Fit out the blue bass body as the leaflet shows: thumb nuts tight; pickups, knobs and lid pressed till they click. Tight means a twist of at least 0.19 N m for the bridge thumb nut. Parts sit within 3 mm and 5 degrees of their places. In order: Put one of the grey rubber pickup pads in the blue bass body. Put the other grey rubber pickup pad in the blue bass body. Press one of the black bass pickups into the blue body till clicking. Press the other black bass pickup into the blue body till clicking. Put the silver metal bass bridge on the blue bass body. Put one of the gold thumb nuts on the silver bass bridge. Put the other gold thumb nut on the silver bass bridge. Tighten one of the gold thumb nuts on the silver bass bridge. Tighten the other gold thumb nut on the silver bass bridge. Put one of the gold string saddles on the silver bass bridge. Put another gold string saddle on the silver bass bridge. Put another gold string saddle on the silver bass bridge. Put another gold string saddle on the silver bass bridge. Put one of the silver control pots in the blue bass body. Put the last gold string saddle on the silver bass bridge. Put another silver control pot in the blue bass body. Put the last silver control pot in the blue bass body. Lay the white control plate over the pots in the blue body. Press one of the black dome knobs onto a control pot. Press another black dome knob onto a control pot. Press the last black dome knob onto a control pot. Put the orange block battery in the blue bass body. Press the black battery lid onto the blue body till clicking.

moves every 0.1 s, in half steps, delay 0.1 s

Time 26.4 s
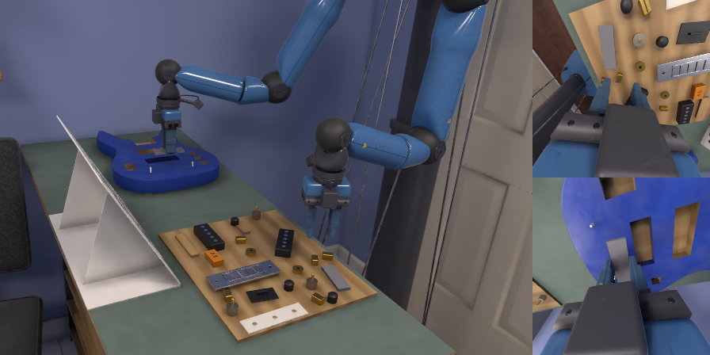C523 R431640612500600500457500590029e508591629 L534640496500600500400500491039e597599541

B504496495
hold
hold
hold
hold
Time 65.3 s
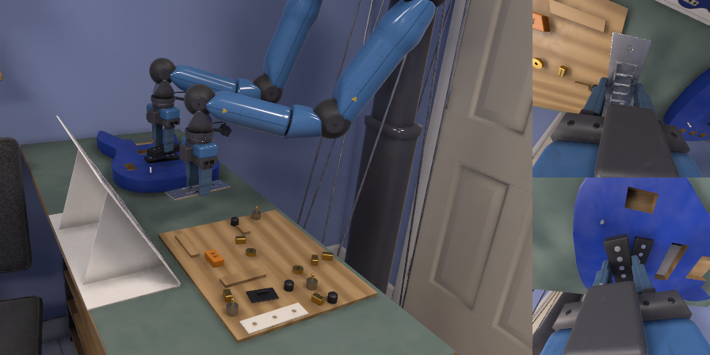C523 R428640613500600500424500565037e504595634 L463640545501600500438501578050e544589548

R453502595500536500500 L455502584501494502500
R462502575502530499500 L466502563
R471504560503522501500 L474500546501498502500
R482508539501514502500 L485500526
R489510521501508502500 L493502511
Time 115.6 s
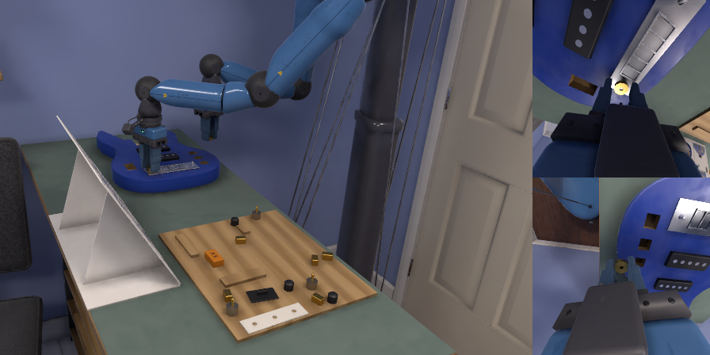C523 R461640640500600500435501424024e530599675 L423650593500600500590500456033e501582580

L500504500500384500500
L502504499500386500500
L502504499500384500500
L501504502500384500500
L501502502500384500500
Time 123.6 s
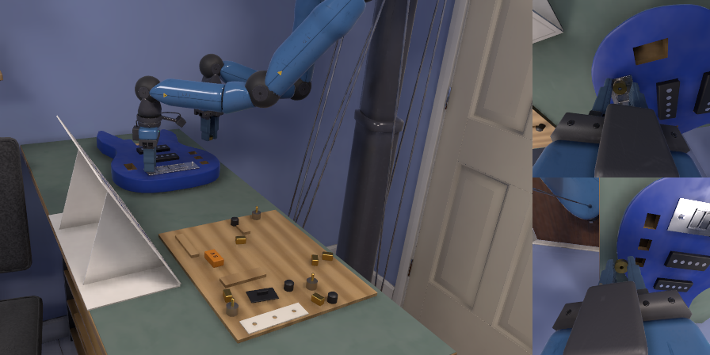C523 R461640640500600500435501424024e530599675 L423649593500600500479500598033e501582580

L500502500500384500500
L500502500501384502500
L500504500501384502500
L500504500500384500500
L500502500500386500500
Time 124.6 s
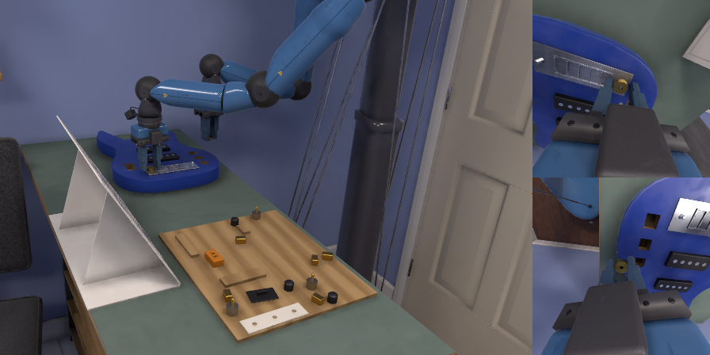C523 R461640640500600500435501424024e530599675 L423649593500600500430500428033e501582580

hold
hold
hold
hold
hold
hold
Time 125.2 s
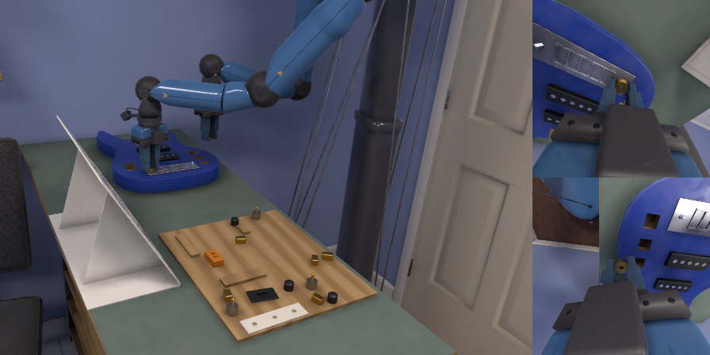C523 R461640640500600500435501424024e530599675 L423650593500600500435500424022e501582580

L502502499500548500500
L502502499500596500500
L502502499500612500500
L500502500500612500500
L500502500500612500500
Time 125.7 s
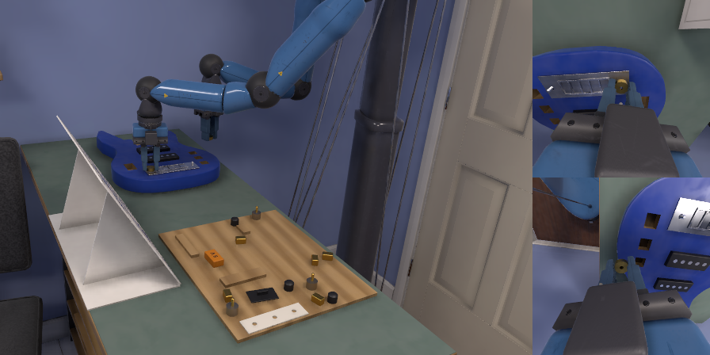C523 R461640640500600500435501424024e530599675 L423650593500600500400500492022e502582580

L500502500500614500500
R500504500 L499502498500614500500
L497502499500612500500
L497502499500612500500
L497502499500614500500
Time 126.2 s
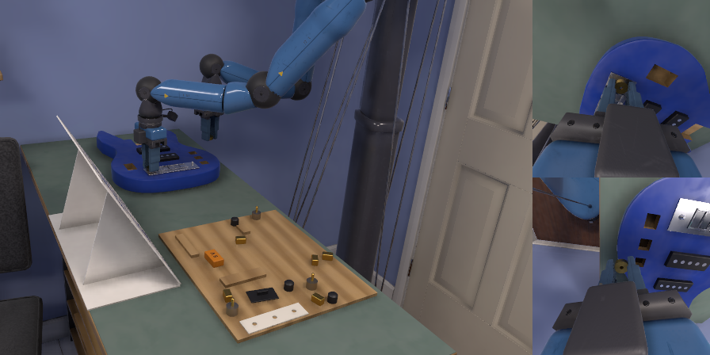C523 R461640640500600500435500424024e530599675 L423650593500600500447500585022e502582580

L496502500500612500500
L496502500500612500500
L497502502501614502500
L497502502501614502500
L497502502501612502500
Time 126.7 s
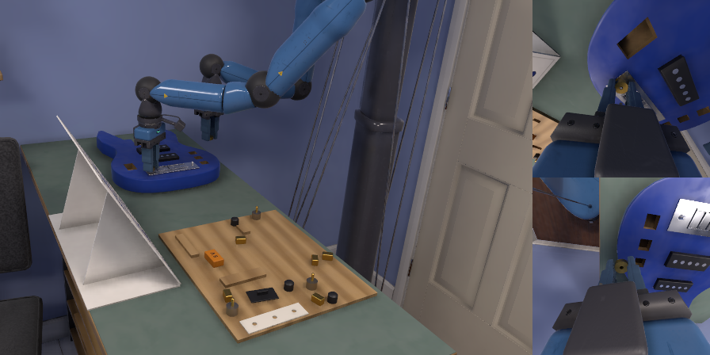C523 R461640640500600501435501424024e530599675 L423650593501600500550500587022e501582580

L496502505501612502500
L496502505501614502500
L498502504501614502500
L499502506500612500500
L499502506500612500500
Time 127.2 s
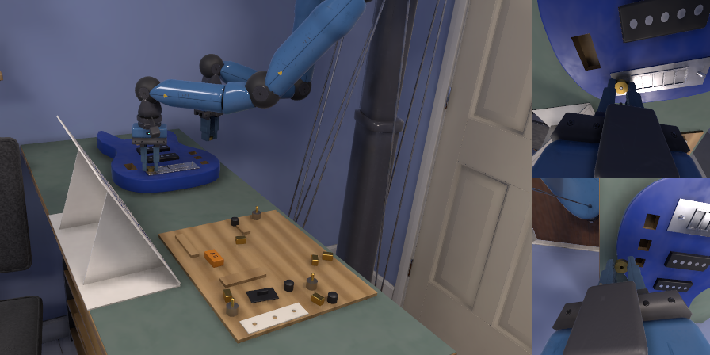C523 R461640640500600501435501424024e530599675 L423650593500600499600500497022e501582580

L499502506502614499500
L500502504502610499500
L500502504503584501500
L500502504501554502500
L499502503500528500500
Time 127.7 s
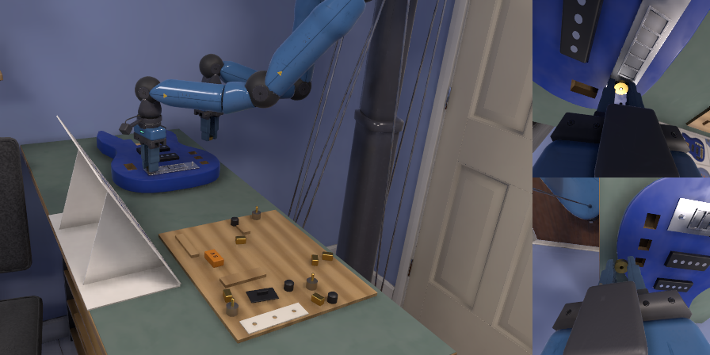C523 R461640640500600500435501424024e530599675 L423650593500600500568500426024e501582580

hold
hold
L498502501501502502515
L498502501501502502510
hold
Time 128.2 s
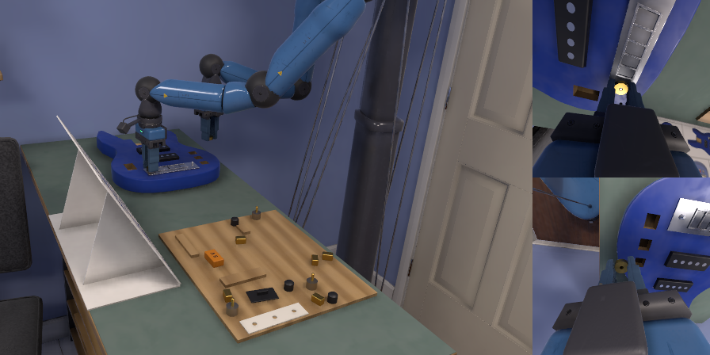C523 R461640640500600500435501424024e530599675 L423650593500600500562500421024e501582580

hold
L500502500500500500500
L500504500
L500502500
R499502494 L503496501
R496500486 L503486498
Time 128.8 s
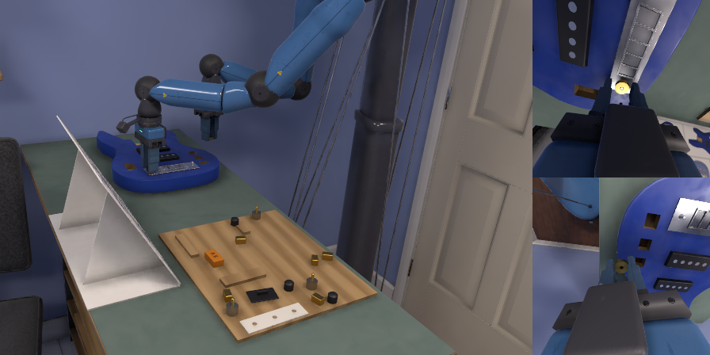C523 R461640640500600500435501424024e530599675 L423649593500600500561500421034e501582580

R493502474 L504474491500498500500
R489502460 L507468481500494500500
R483502445 L513470468500492500500
R480502433 L519478455500488500500
R478504427 L524490440499484498500
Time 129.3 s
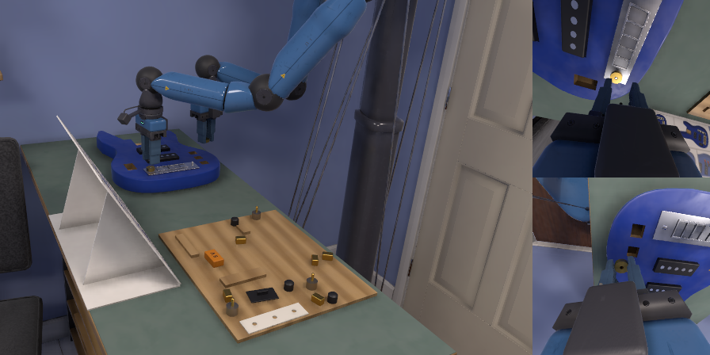C523 R458640631500600501435501424024e524599671 L425641589500600500564500423034e504584578

R478502427 L530500427499480498500
R482502436 L534504418500478500500
R485502448 L538504413500478500500
R490502464 L535502420500478500500
R494502478 L530504430499480498500
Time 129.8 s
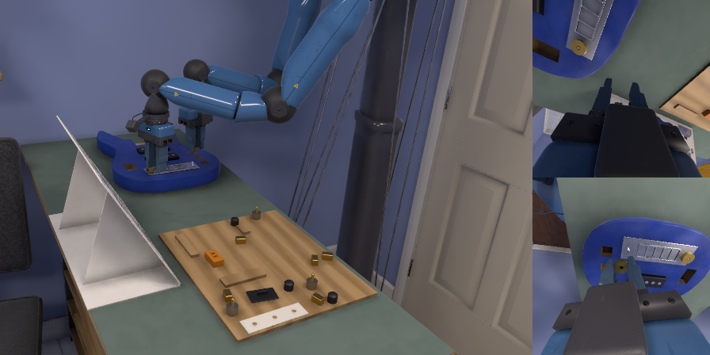C523 R452640612500600501435501424024e513596660 L434640566500600500579500439034e514590569

R496504490 L525504445499484498500
L519504458500488500500
L513504471500492500500
L507502481
R501506502
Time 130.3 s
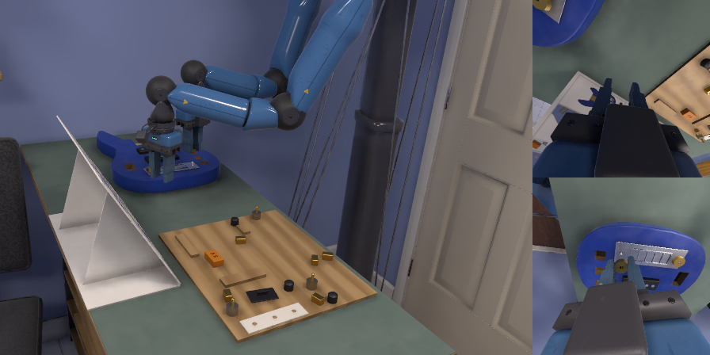C523 R451640610500600500435501424024e512595660 L439640554500600500586500448034e518592566

R501508502 L502504499
R500508500
hold
hold
hold
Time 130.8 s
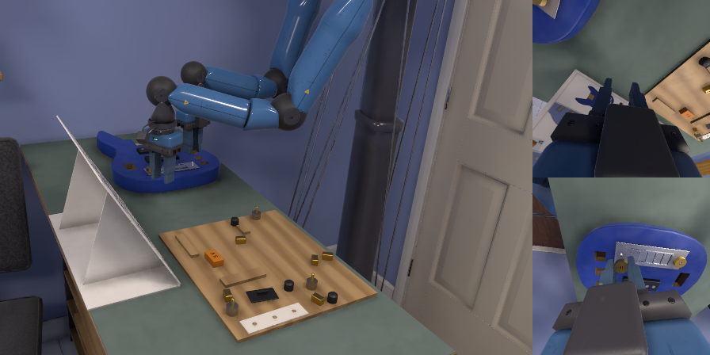C523 R451640610500600501435501424024e512595660 L440640553500600500586500449034e518592566

hold
L500504500500498500500
R500506500
R501516502
R501528502
R501532502
R501530502
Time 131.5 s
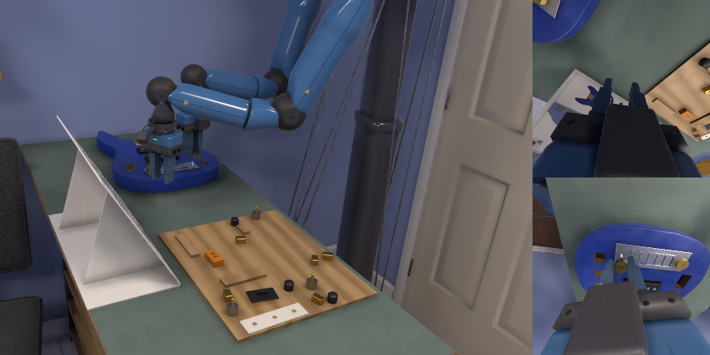C523 R451643610500600501435501424024e512595660 L440640553500600500586500449034e518592566

R503524501
R502518499
R500512500
hold
hold
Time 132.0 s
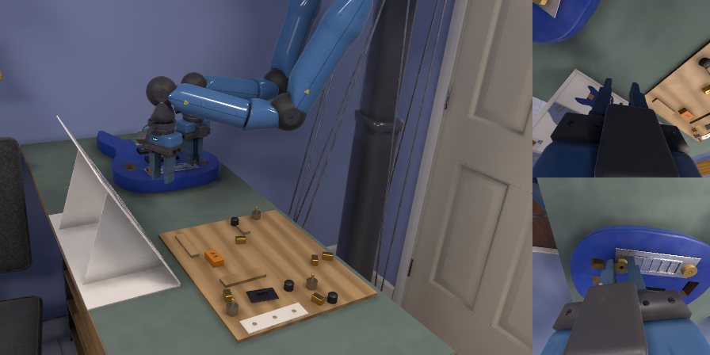C523 R452649610500600501435501424024e513596660 L440640553500600500586500449034e518592566

hold
R500506500
R500510500500508500500
R500510500500550500500
R501506502500594500500
R500504500500612500500
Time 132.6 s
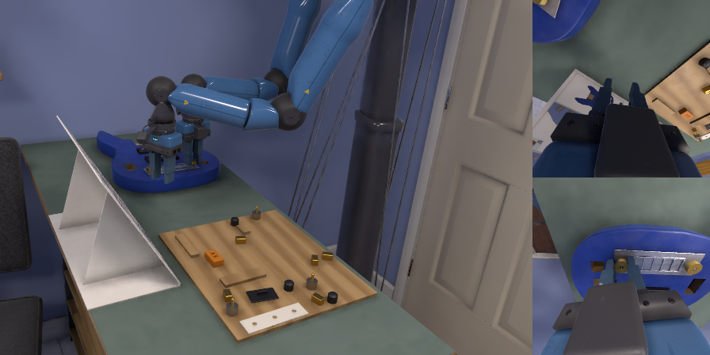C523 R452650610500600500417501444024e513596660 L440640553500600500586500449034e518592566

R501504502500616500500
R501504502500616500500
R501504502500616500500
R501504502500616500500
R503504501500616500500
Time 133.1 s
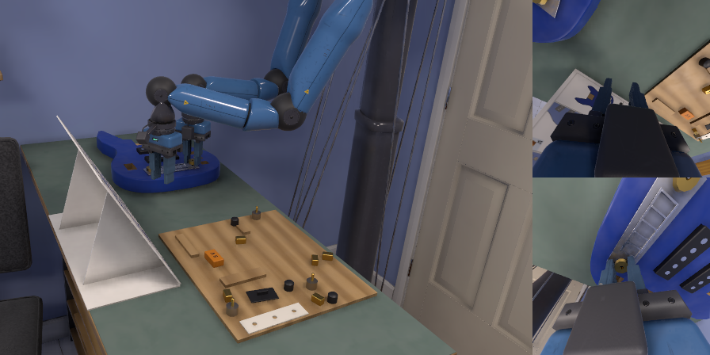C523 R451650610500600500408500539024e513596661 L439640553500600500586500449034e518592566

R503504501500618500500
R503504501500616500500
R503502501500616500500
R503502501500618500500
R502502499499616498500
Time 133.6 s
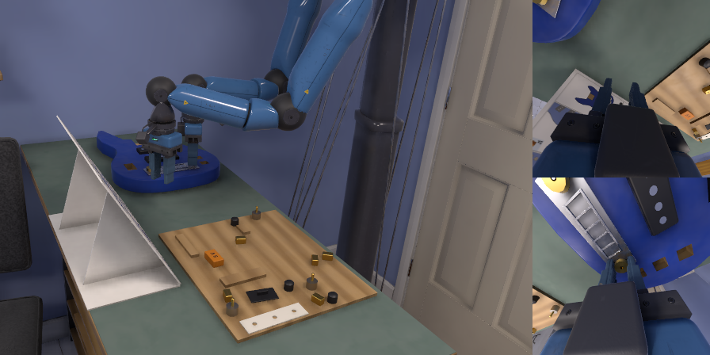C523 R451650610500600500507500600024e513596661 L439640553500600500586500449034e518592566

R502502499499616498500
R502502499500616500500
R502502499500616500500
R502502499500616500500
R502502499500618500500
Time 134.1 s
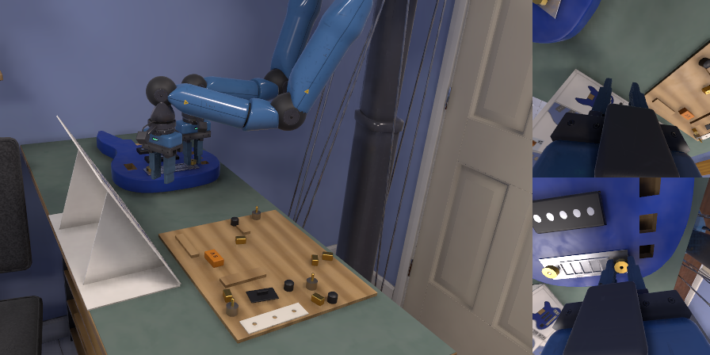C523 R451650610500600500588500548024e513596661 L439640553500600500586500449034e518592566

R502502499500618500500
R502502499500612500500
R502502499500584500500
R502502499500552500515
R500502500500526500509
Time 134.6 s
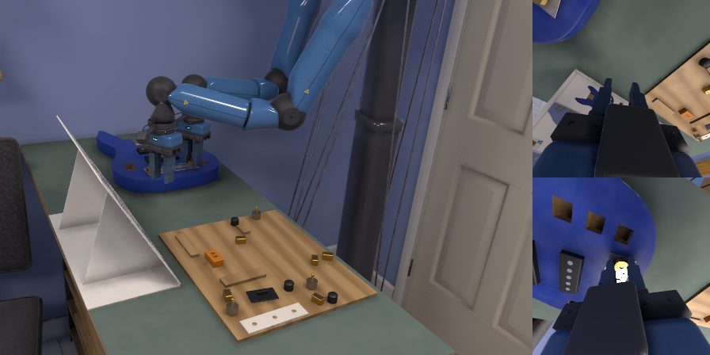C523 R452650610500600500587500450024e513596661 L439640553500600500586500449034e518592566

hold
hold
R502504499500492500500
R500504500500452500500
R500504500500410500500
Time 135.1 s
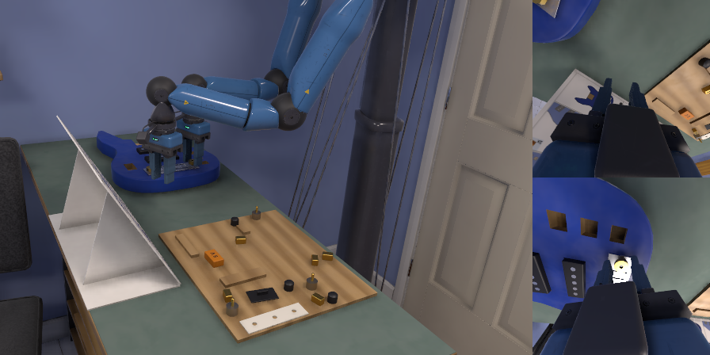C523 R452649610500600500582500442033e513596661 L440640553500600500586500449034e518592566

R500504500500390500500
R501504502500388500500
R501504502500388500500
R500504500500388500500
R500504500500388500500
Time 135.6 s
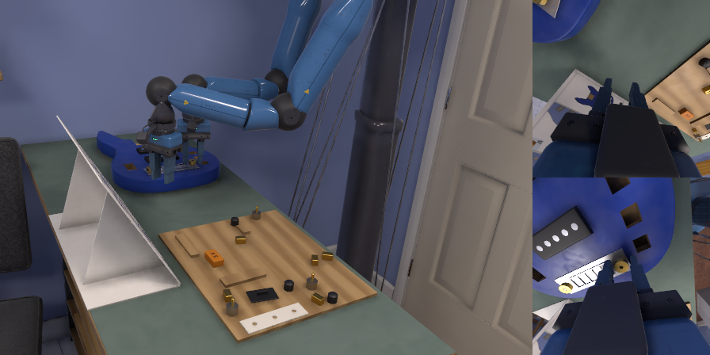C523 R452650610500600500593500536033e513596661 L440640553500600500586500449034e518592566

R500502500500388500500
R500502500500388500500
R500504500500388500500
R500504500500388500500
R500504500500388500500
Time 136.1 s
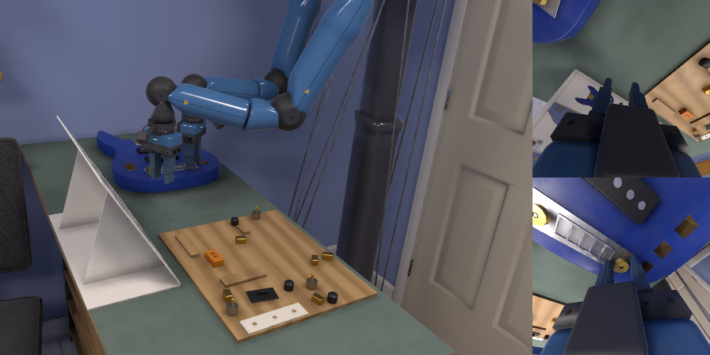C523 R451650610500600500501500600033e513596661 L440640553500600500586500449034e518592566

R500504500500388500500
R500504500500388500500
R501502502500388500500
R501502502501388502500
R502504499501388502500
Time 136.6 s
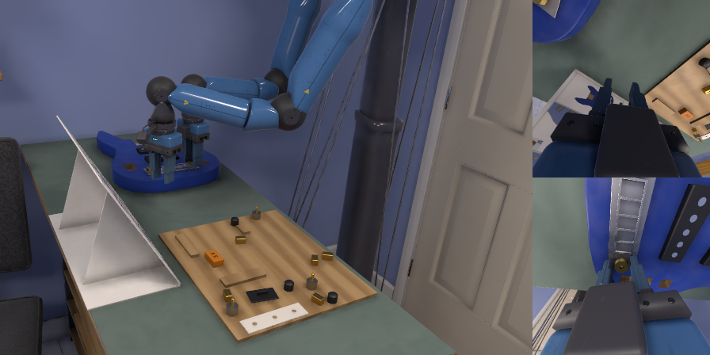C523 R451650610501600499418501558033e513596661 L440640553500600500586500449034e518592566

R502504499500388500500
R500504500500388500500
R500504500500388500500
R500502500500388500500
R500502500501388502500
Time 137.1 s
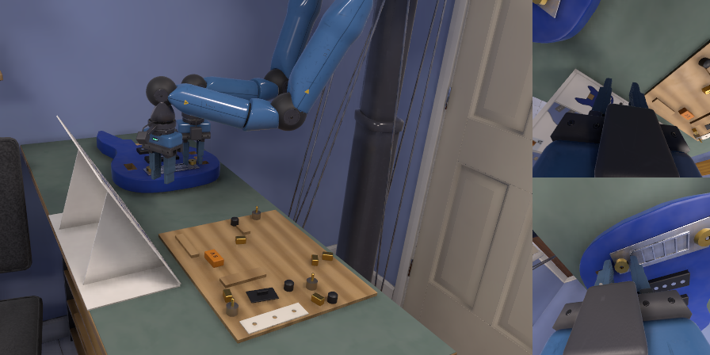C523 R452650610500600500411500455033e513596661 L440640553500600500586500449034e518592566

R500504500501386502500
R501504502500388500500
R500504500500388500500
R500504500500392500500
R500502500500418500500
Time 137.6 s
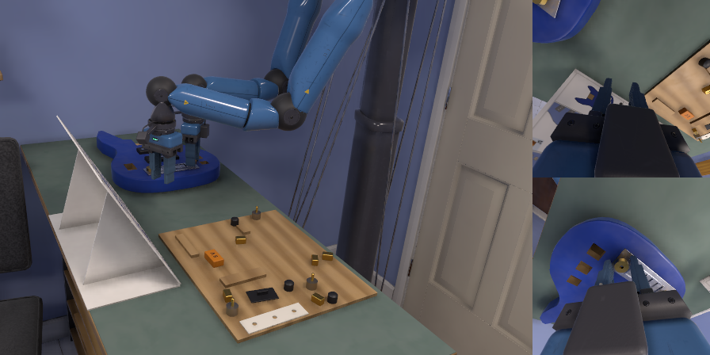C523 R451650610500600500497500400033e513596661 L440640553500600500586500449034e518592566

R500502500500450500477
R500504500500476500500
hold
hold
hold
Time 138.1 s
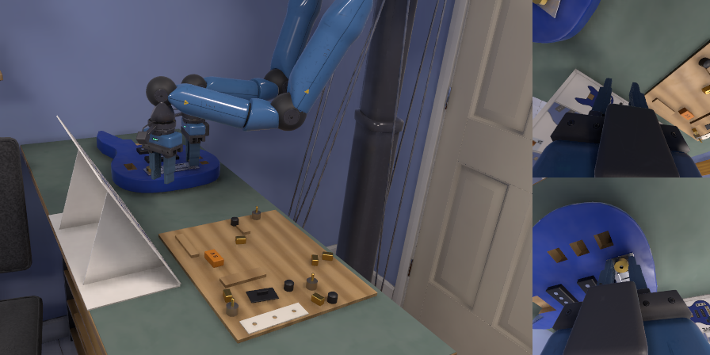C523 R451650610500600500540500408023e513596661 L440640553500600500586500449034e518592566

hold
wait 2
R503504501500548500500
R503504501500596500500
R503502501500610500500
R502502499500612500500
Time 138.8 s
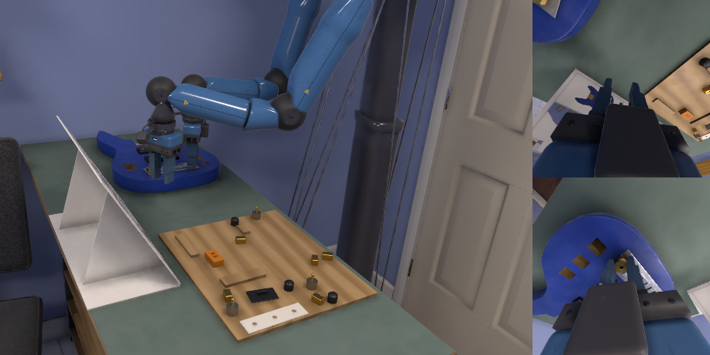C523 R451650610500600500484500401022e513596661 L439640553500600500586500449034e518592566

R502502499500612500500
R502502499500612500500
R502502499500612500500
R502502499500612500500
R502502499500612500500
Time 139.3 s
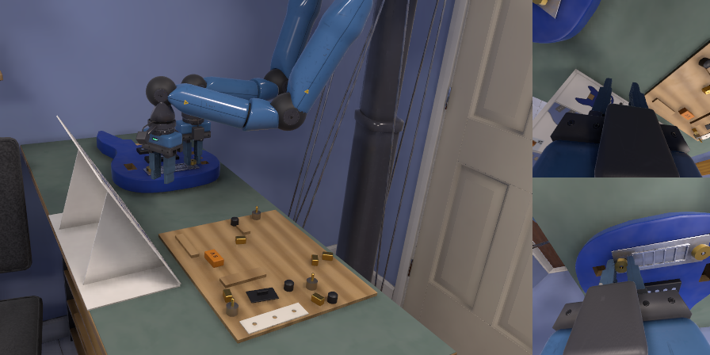C523 R451650610500600500410500457022e513596661 L439640553500600500586500449034e518592566

R502502499500614500500
R502502499500614500500
R502502499500612500500
R502502499500612500500
R500502500498612501500
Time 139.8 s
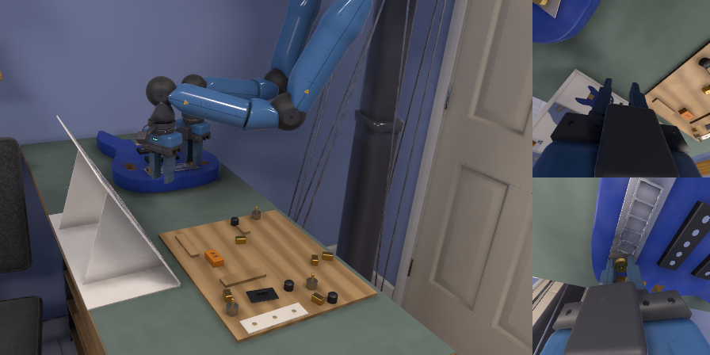C523 R452650610500600500420500560022e513596661 L439640553500600500586500449034e518592566

R500502500498612501500
R500502500500612500500
R500502500500614500500
R500502500500612500500
R500502500500612500500
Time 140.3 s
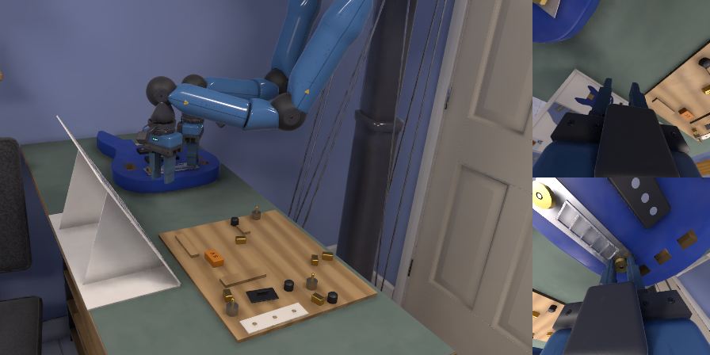C523 R452650610500600500515500599022e513596661 L440640553500600500586500449034e518592566

R500502500500612500500
R500502500500612500500
R500502500500614500500
R500502500500614500500
R500502500500612500500
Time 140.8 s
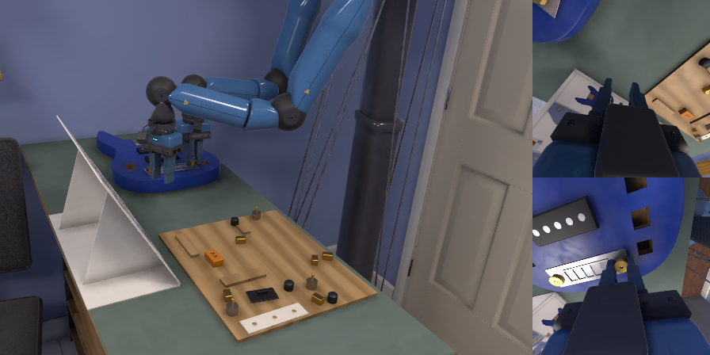C523 R452650610500600500594500533022e513596661 L440640553500600500586500449034e518592566

R500502500500612500500
R500502500500608500500
R501502502500580500500
R501502502500550500514
R501502502500524500511
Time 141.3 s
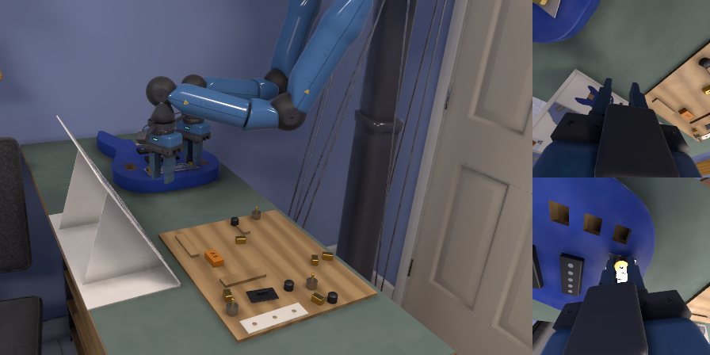C523 R451650610500600500584500446022e513596661 L439640553500600500586500449034e518592566

R500502500500508500500
hold
R503502501500492500500
R503504501500450500500
R500504500500406500500
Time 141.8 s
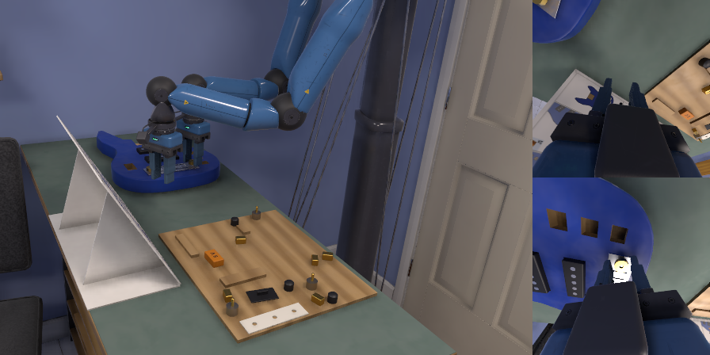C523 R452650610500600500584500446033e513596661 L440640553500600500586500449034e518592566

R500504500500388500500
R500504500500384500500
R500504500500384500500
R500502500500384500500
R500502500500384500500
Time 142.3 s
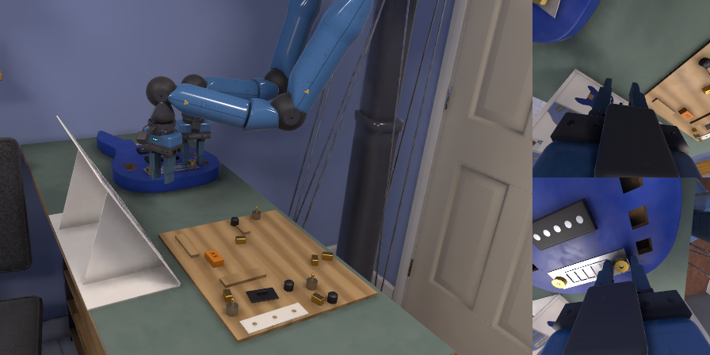C523 R451650610500600500587500549033e513596661 L440640553500600500586500449034e518592566

R500504500500384500500
R500504500500384500500
R501504502500384500500
R503504501500384500500
R502504499500384500500
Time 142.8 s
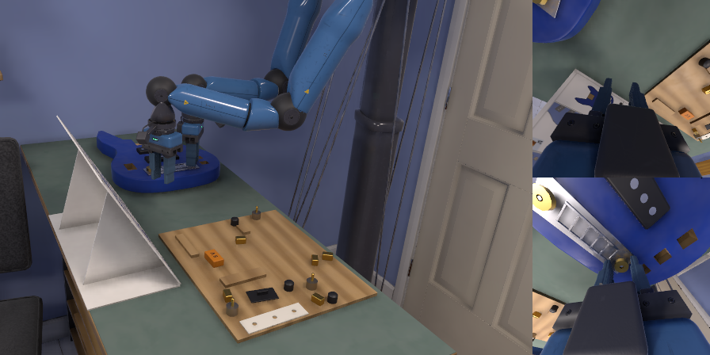C523 R452650610500600500495500600033e513596661 L440640553500600500586500449034e518592566

R500502500500384500500
R500502500500384500500
R500504500500384500500
R500504500500386500500
R500502500500386500500
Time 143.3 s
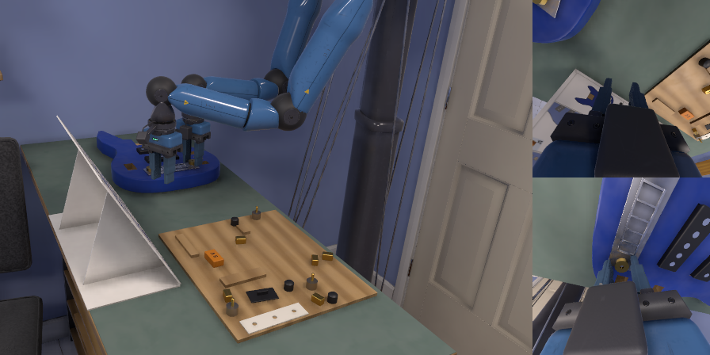C523 R452650610501600500404501529033e513596661 L440640553500600500586500449034e518592566

R500502500501384502500
R501504502501384502500
R501504502500384500500
R500504500500384500500
R500504500500384500500
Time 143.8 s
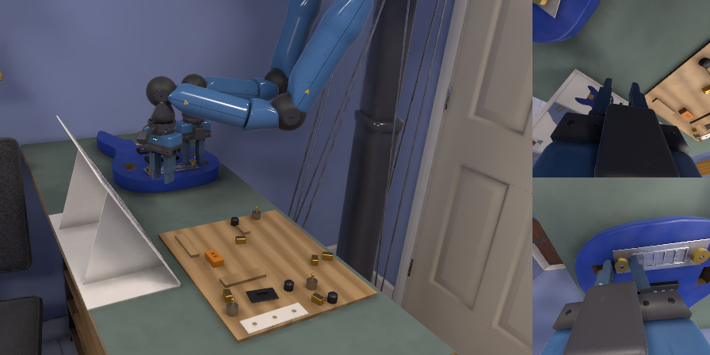C523 R452650610500600500424500435033e513596661 L440640553500600500586500449034e518592566

R500504500500384500500
R500502500500390500500
R500502500500416500500
R500504500500448500476
R500504500500476500500
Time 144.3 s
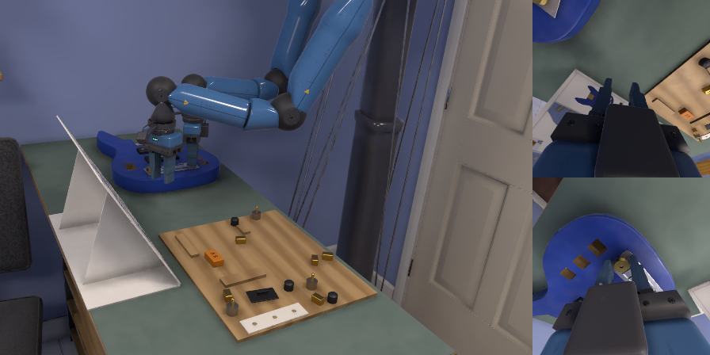C523 R451650610500600500508500400033e513596661 L440640553500600500586500449034e518592566

hold
hold
R503504501500500500500
hold
hold
hold
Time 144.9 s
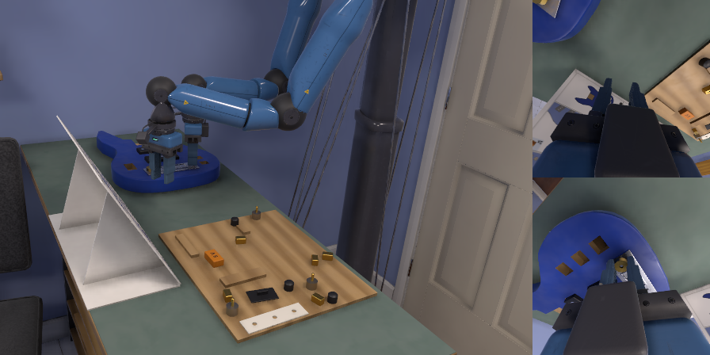C523 R451650610500600500514500401022e513596661 L439640553500600500586500449034e518592566

R502504499500548500500
R502504499500598500500
R502504499500614500500
R502504499500616500500
R502504499500618500500
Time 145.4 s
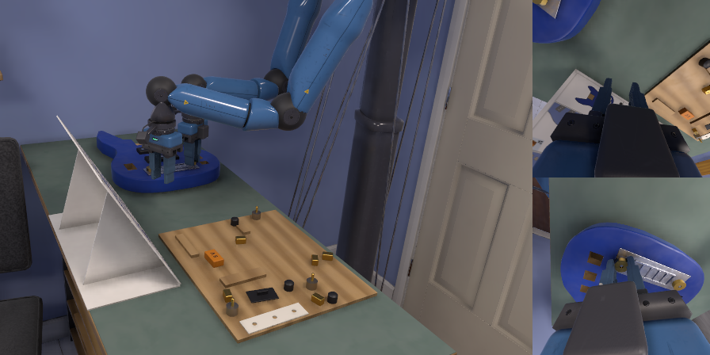C523 R451650610500600500448500415022e513596660 L439640553500600500586500449034e518592566

R502504499500616500500
R502504499500616500500
R502504499500616500500
R502504499500616500500
R502504499500616500500
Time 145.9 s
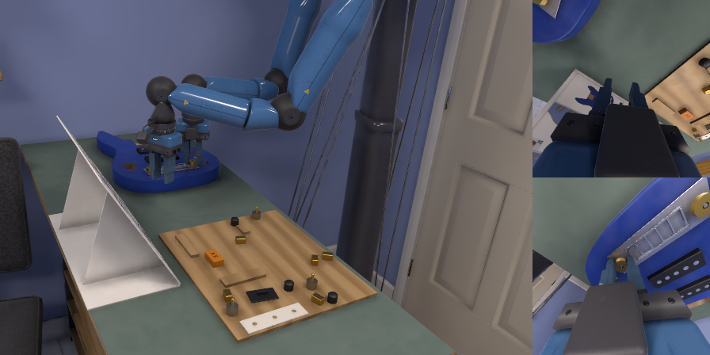C523 R451650610500600500400500510022e513596661 L439640553500600500586500449034e518592566

R502504499500616500500
R502502499500616500500
R500502500500616500500
R500502500498616501500
R500502500498616501500
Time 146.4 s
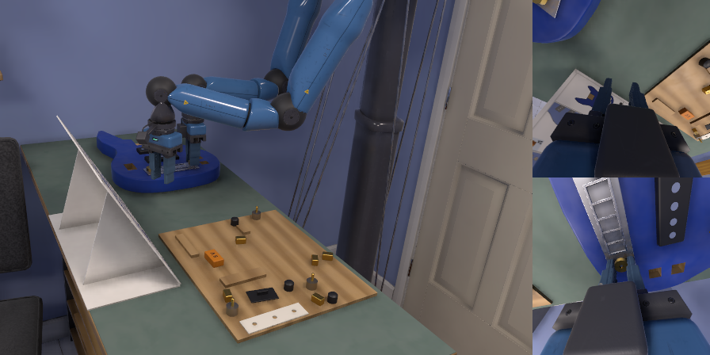C523 R452650610500600500465500594022e513596661 L439640553500600500586500449034e518592566

R500502500500616500500
R500502500500616500500
R500502500500616500500
R500502500500616500500
R500502500500614500500
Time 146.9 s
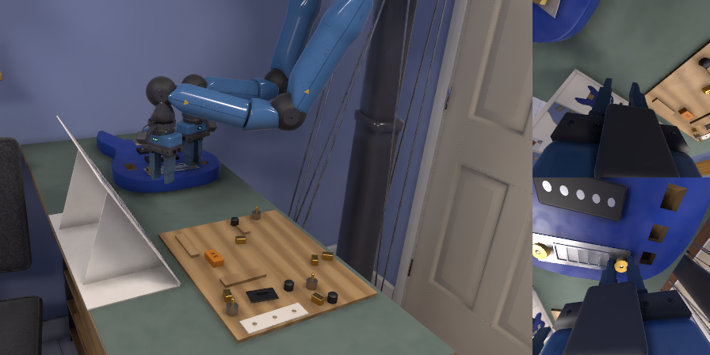C523 R452650610500600500569500573022e513596661 L440640553500600500586500449034e518592566

R500502500500616500500
R500502500500616500500
R500502500500616500500
R501502502500610500500
R501502502500584500500
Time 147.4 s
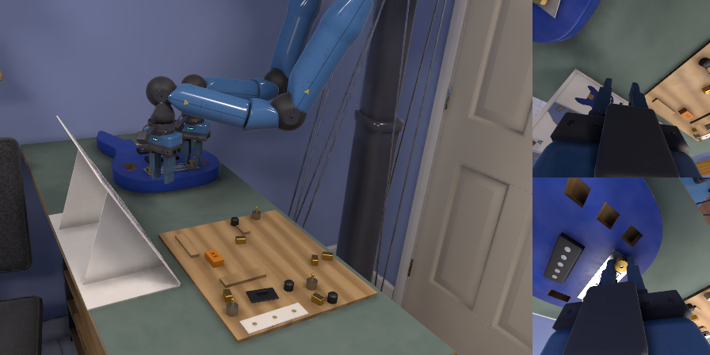C523 R451650610500600500596500471022e513596661 L439640553500600500586500449034e518592566

R501502502500552500515
R501502502500526500511
hold
hold
hold
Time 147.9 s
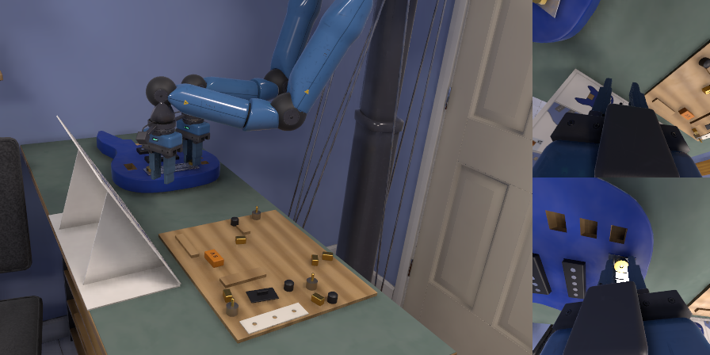C523 R451650610500600500580500440032e513596661 L439640553500600500586500449034e518592566

hold
R502504499500492500500
R502504499500450500500
R500504500500406500500
R500504500500388500500
